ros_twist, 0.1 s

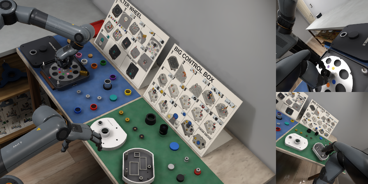R 465 -317 1073, 0 0 -100, 100 0 0, 96, tips 17 -13 122, 29 106 123, 6 107 125, -18 107 121. L 533 272 924, 0 0 -100, 100 -3 0, 11, tips 17 -27 123, 25 -64 125, 6 -44 64, -13 -42 57. Base. Camera 291 -1117 2180, 30 64 -71, 93 -35 8

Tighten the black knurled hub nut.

right_twist: {linear: {x: 0.000, y: 0.000, z: 0.000}, angular: {x: 0.00, y: 0.00, z: 0.00}}
right_gripper: {position: 0.096}
right_thumb: {thumb_x: 0.000, thumb_y: 0.000, thumb_z: 0.000}
right_index: {index_x: 0.000, index_y: 0.000, index_z: 0.000}
right_middle: {middle_x: 0.000, middle_y: 0.000, middle_z: 0.000}
right_ring: {ring_x: 0.000, ring_y: 0.000, ring_z: 0.000}
left_twist: {linear: {x: -0.005, y: 0.002, z: -0.008}, angular: {x: 0.00, y: -0.04, z: -0.08}}
left_gripper: {position: 0.000}
left_thumb: {thumb_x: 0.000, thumb_y: 0.000, thumb_z: 0.000}
left_index: {index_x: 0.000, index_y: 0.000, index_z: 0.000}
left_middle: {middle_x: 0.000, middle_y: 0.000, middle_z: 0.000}
left_ring: {ring_x: 0.000, ring_y: 0.000, ring_z: 0.000}
cmd_vel: {linear: {x: 0.000, y: 0.000}, angular: {z: 0.00}}
